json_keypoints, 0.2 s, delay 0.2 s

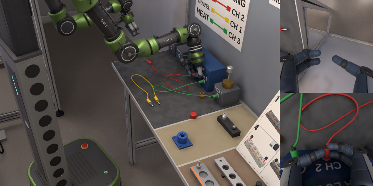R 594 -353 40, 4 13 -99, 16 98 14, 4, tips 0 -10 127, 12 10 131, -12 12 132. L 582 142 71, 22 -29 -93, 18 95 -25, 26, tips 0 22 130, 12 -21 130, -12 -21 131. Base. Camera -424 -1338 989, 46 65 -60, 81 -59 -2
{"right": {"points": [589.8, -368.8, 158.4, 592.3, -364.3, 37.9, 596.0, -341.1, 41.2], "thumb": [0.0, -9.8, 126.5], "index": [11.5, 10.2, 130.6], "middle": [-11.5, 11.8, 131.9]}, "left": {"points": [556.3, 176.7, 183.5, 586.4, 164.2, 65.8, 578.0, 120.6, 77.2], "thumb": [0.0, 22.1, 129.7], "index": [11.5, -20.7, 130.4], "middle": [-11.5, -21.0, 130.8]}, "base": [0.0, 0.0, 0.000]}

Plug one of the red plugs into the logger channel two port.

{"right": {"points": [588.3, -368.5, 159.2, 589.8, -370.3, 37.8, 595.6, -334.7, 42.8], "thumb": [0.0, -21.0, 129.6], "index": [11.5, 20.2, 130.6], "middle": [-11.5, 19.8, 130.9]}, "left": {"points": [555.5, 177.0, 183.9, 585.6, 164.5, 66.1, 577.2, 120.6, 77.6], "thumb": [0.0, 22.3, 129.8], "index": [11.5, -20.8, 130.3], "middle": [-11.5, -21.3, 130.9]}}
